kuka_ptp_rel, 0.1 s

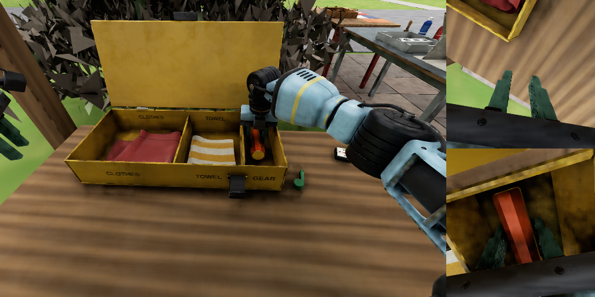R joints 113 22 -80 46 -103 87 -137, 697 -256 32, 6 -2 -100, -33 -94 0, 39. L joints 124 47 -75 84 84 -100 -54, 609 318 192, 17 0 -99, -99 0 -17, 25. Torso joints 352. Base. Head -14 42. Camera 214 -20 460, 72 -18 -67, -24 -97 0

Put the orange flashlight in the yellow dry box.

R: PTP_REL {A1 -0.10, A2 -0.03, A3 -0.02, A4 -0.09, A5 -0.03, A6 -0.12, A7 -0.06}
R: GRIP(29.5)
